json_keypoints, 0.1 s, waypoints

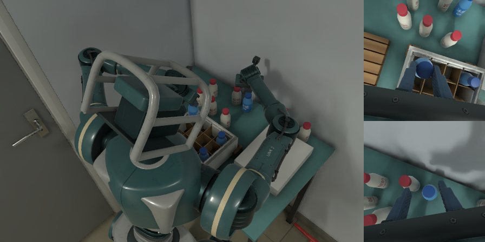R 687 6 940, 53 20 -82, 35 -94 0, 52. L 454 156 982, 42 -7 -91, -17 -99 0, 29. Base. Camera -251 -338 1883, 51 40 -76, 53 -84 -9
{"right": {"points": [623.4, -17.9, 1038.8, 674.6, 39.7, 940.1, 699.8, -27.7, 940.0]}, "left": {"points": [403.9, 164.6, 1091.1, 449.7, 132.2, 982.3, 457.8, 180.6, 982.3]}, "base": [0.0, 0.0, 0.000]}

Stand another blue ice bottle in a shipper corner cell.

{"right": {"points": [623.3, -17.8, 1031.1, 675.1, 40.0, 932.7, 700.3, -27.4, 932.7]}, "left": {"points": [403.7, 164.5, 1091.7, 451.9, 145.5, 982.9, 455.5, 167.0, 982.9]}, "base": [-0.2, 0.0, 0.000]}
